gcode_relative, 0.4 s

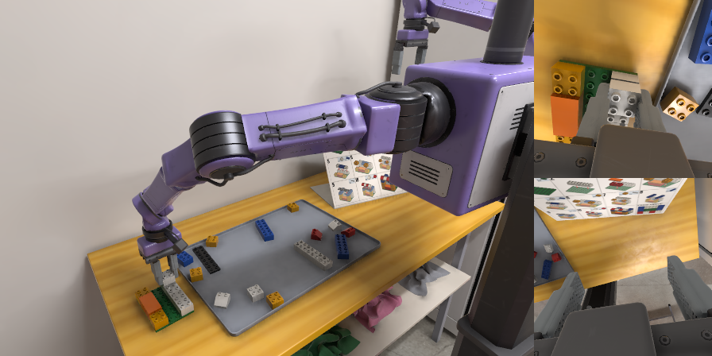R 495 -278 474, 0 0 -100, 0 -100 0, 94. L 395 614 47, 0 0 -100, 18 -98 0, 31. Base. Camera -330 700 640, 80 -42 -43, -47 -88 -2

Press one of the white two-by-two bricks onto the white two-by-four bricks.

T2 G91 G1 X0.1 Y-0.2 Z-7.9 A0.0 B0.0 C0.0 S20.8
